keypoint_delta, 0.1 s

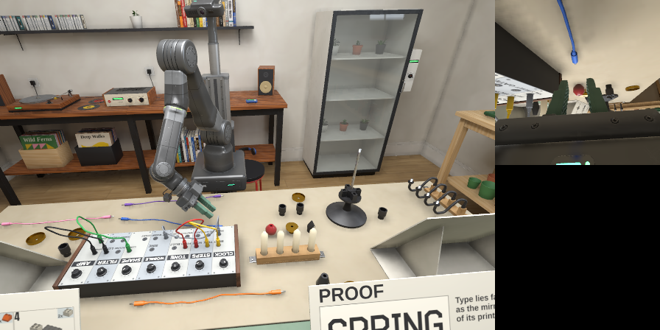R -143 596 723, 70 70 -12, 16 0 99, 26. Base. Camera 668, -1 49 87, 100 2 0

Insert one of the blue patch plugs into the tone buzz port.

R504511500 B500500500
